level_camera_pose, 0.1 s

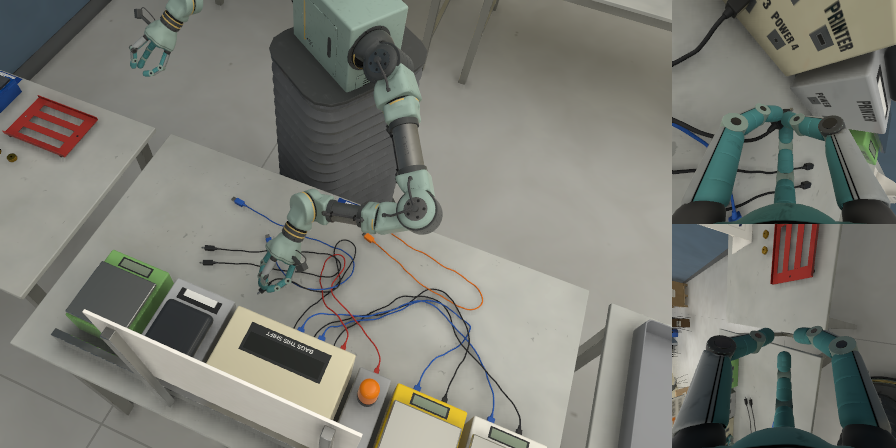R -515 1146 1218, -62 67 -41, 56 74 37, 27, tips 0 -21 146, 19 11 147, -18 11 147. L -122 1289 596, -44 68 -59, -40 -74 -55, 4, tips 0 5 143, 12 -3 145, -12 -4 146. Base. Camera 1369, 4 85 52, 100 -5 0
R371786554438567459556574537027t500500500i500500500m500500500 L470822399456568441460426445004t500500500i500500500m500500500 B500500500

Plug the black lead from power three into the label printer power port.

R371786555438567459556574537027 L460824402468566432472425440002t500491494i479509487m521509486
